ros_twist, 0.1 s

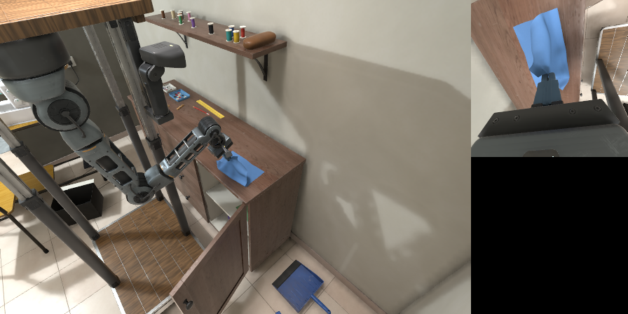R 369 471 921, -6 35 -93, 2 -94 -35, 2. Camera 1036 9 1650, -59 45 -67, 64 76 -5

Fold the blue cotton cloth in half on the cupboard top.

twist: {linear: {x: 0.011, y: -0.150, z: -0.014}, angular: {x: 0.23, y: 0.05, z: -0.04}}
gripper: {position: 0.000}
